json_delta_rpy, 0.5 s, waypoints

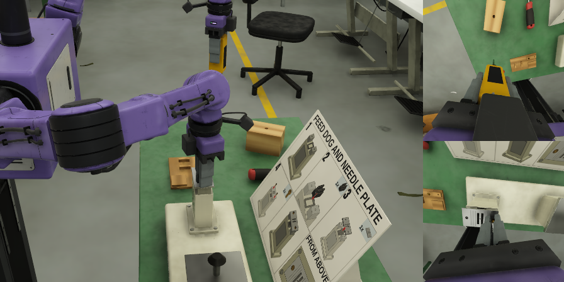R 448 -141 185, 0 0 -100, 36 -93 0, 8. L 492 309 294, 0 1 -100, -35 -94 0, 46. Base. Camera 424 -1017 812, 4 85 -52, 100 -3 2

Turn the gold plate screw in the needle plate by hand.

{"right": {"position": {"x": -0.7, "y": 0.0, "z": 0.7}, "rotation": {"roll": 0.0, "pitch": 0.0, "yaw": -51.2}, "grip": 0.07}, "left": {"position": {"x": -0.4, "y": -0.1, "z": 1.2}, "grip": 0.39}}
